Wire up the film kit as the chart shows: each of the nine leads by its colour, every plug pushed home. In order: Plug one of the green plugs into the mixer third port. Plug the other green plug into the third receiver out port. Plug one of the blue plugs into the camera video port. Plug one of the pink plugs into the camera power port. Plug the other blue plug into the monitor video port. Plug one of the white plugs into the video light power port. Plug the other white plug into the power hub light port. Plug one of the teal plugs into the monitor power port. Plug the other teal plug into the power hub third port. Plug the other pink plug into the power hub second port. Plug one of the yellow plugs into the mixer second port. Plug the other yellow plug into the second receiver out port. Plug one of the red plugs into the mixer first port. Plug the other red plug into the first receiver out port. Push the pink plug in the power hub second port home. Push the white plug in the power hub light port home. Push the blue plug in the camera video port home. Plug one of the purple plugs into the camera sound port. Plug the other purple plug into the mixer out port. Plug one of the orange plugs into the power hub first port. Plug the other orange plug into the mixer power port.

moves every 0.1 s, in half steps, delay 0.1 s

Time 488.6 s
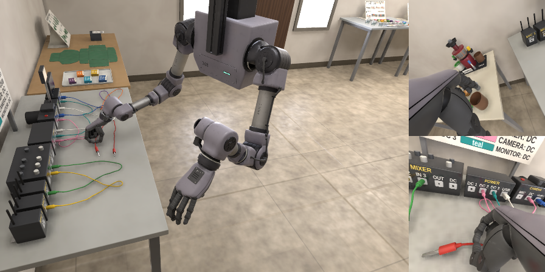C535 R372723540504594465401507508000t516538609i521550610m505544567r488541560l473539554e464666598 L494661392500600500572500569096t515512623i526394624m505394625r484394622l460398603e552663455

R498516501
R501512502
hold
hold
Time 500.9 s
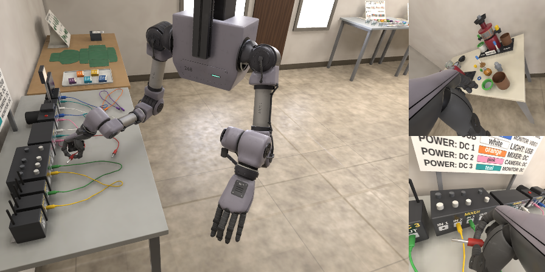C535 R369702483491592462409507541002t515533608i522556609m505545562r488543556l472541551e443671557 L523661378500600500546500589096t515512623i526394624m505394625r484394622l460398603e559663457

hold
hold
hold
hold
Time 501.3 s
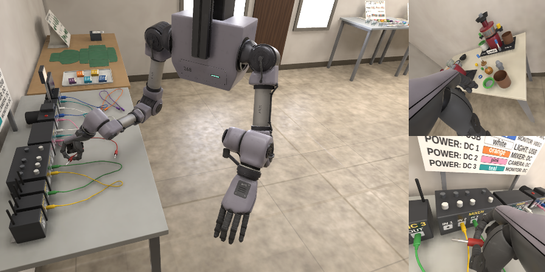C535 R369702483491592462409508540002t515533608i522556609m505545562r488543556l472541551e444671557 L523661379500600500546500589096t515512623i526394624m505394625r484394622l460398603e558663457

hold
hold
R500500500502504499500
R501500497503510501500
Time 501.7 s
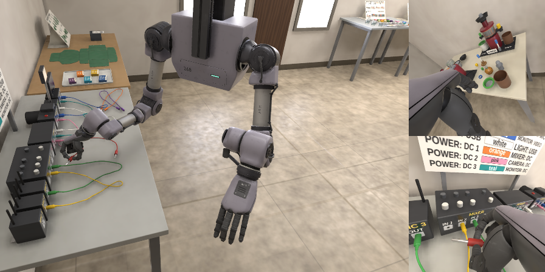C535 R369702483491592462409508541002t515533608i522556609m505545562r488543556l472541551e443671557 L523661379500600500546500589096t515512623i526394624m505394625r484394622l460398603e558663457

R501500495505516501500
R503502494507522500500
R500502493509526499500
R502504492508530498500
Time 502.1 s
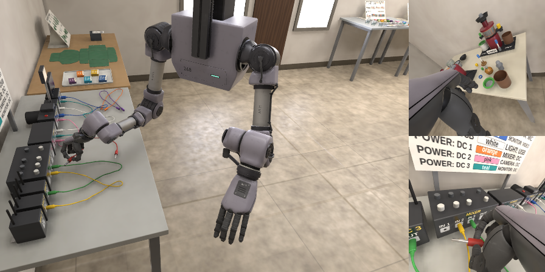C535 R369702482485594469417505555002t515533608i522556609m505545562r488543556l472541551e446672548 L523661379500600500546500589096t515512623i526394624m505394625r484394622l460398603e558663457

R504504491506530499500
R505504492504532500500
R504506491504532500500
R501506490503532501500
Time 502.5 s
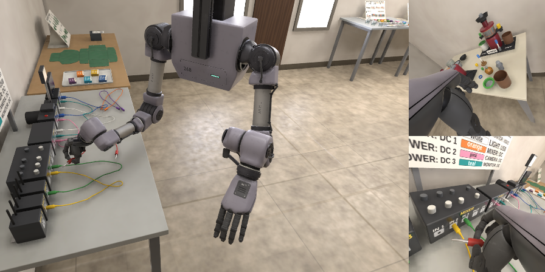C535 R370703481479595476432503573002t515533608i522556609m505545562r488543556l472541551e446671537 L523661379500600500546500589096t515512623i526394624m505394625r484394622l460398603e558663457

R501508490501530502500
R502510492501530502500
R501512490501530502500
R500514488499532503500
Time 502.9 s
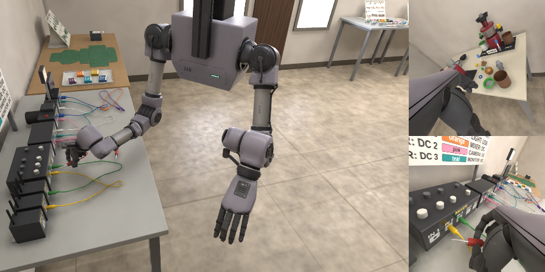C535 R370706479473595482451502587002t515533608i522556609m505545562r488543556l472541551e445670529 L523661379500600500546500589096t515512623i526394624m505394625r484394622l460398603e558663457

R500516488500532504500
R500518488500530507500
R502518487498530508500
R501522486498530508500
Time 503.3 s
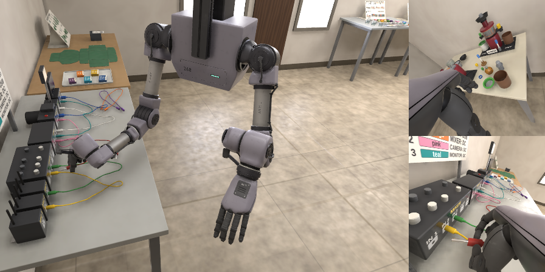C535 R370709476465593489472501596002t515533608i522556609m505545562r488543556l472541551e444667521 L523661379500600500546500589096t515512623i526394624m505394625r484394622l460398603e558663457

R492528482500528507500
R485534479500528504500
R482534481498526501500t503509496
R484528484499520498500t503511494i499491494
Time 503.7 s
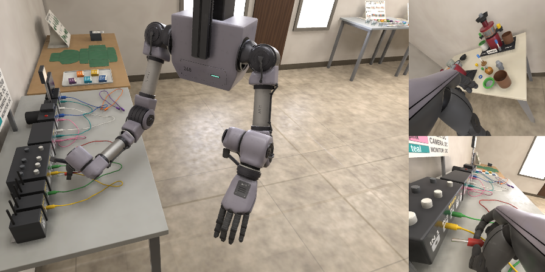C535 R367716472460591496493501600002t515534608i522556609m505545562r488543556l472541551e438662510 L523661378500600500546500589096t515512623i526394624m505394625r484394622l460398603e558663457

R488520491501516497500t503513494i499489493
R491512493500510500500t504515493i499487492
R495506496500504500500t504513493i499488493
Rt503508496i499493496r500500499
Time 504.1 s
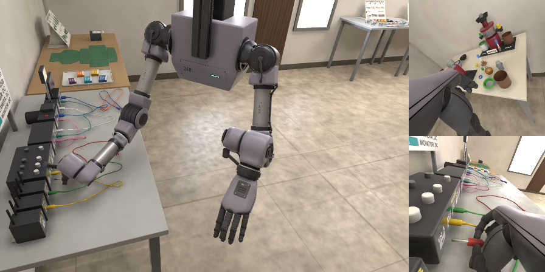C535 R365719471460592500501500600001t515534608i522555609m505545562r488543556l472541551e434657505 L523661379500600500546500589096t515512623i526394624m505394625r484394622l460398603e558663457

hold
hold
hold
R497498499501500497500
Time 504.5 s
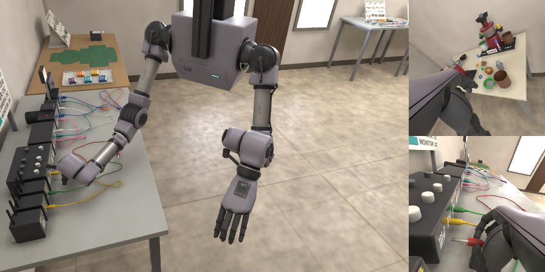C535 R365719471460592500501500600002t516534608i522556609m505545562r488543555l472541551e434657505 L523661379500600500546500589096t515512623i526394624m505394625r484394622l460398603e558663457

R495496499501498495500
R494496497501498495500
R495498499501498495500
R495498499502498492500
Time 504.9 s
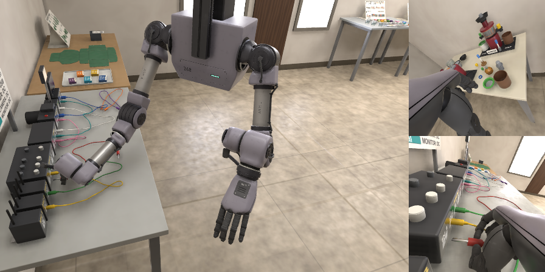C535 R364719471464593501500499600002t516534608i522556609m505545562r488543555l472541551e432656504 L523661379500600500546500589096t515512623i526394624m505394625r484394622l460398603e558663457

R495498499502498492500
R495498499
hold
hold
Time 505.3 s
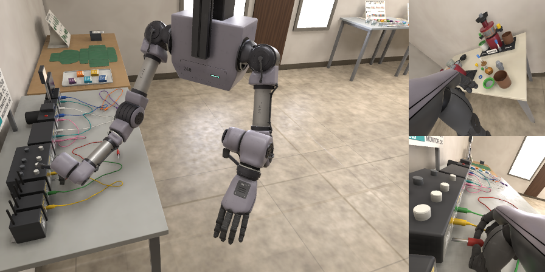C535 R363719471467595501499498600002t516534608i522556609m505545562r488543555l472541551e431655503 L523661379500600500546500589096t515512623i526394624m505394625r484394622l460398603e558663457

hold
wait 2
R497500499
R496500498
R495498496
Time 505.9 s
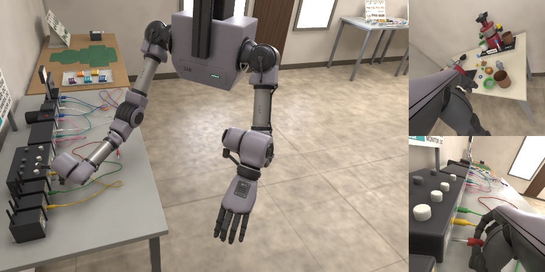C535 R363719470467595501499498600002t516534608i522556609m505545562r488543555l472541551e430654502 L523661379500600500546500589096t515512623i526394624m505394625r484394622l460398603e558663457

R496500498
R496502500
R496502500
R495500499
